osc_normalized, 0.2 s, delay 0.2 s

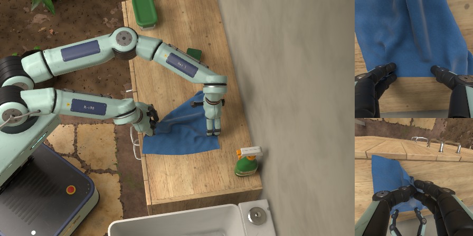R 476 460 899, 7 42 -91, -72 65 25, 0, tips 0 -6 173, 15 9 176, -15 8 176. L 640 627 842, 1 -1 -100, -69 72 -1, 84, tips 0 53 176, 15 -53 178, -15 -55 178. Camera 1002 -119 2509, -25 36 -90, 81 59 1

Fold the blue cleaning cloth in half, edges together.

[-0.001, 0.000, 0.000, 0.000, 0.000, 0.000, 1.00, 0.000, 0.000, 0.000, 0.000, 0.000, 0.000, 0.000, 0.000, 0.000, -0.001, 0.001, 0.000, 0.000, 0.000, 0.000, -0.50, 0.000, 0.008, 0.001, 0.000, -0.007, 0.000, 0.000, 0.000, 0.000]
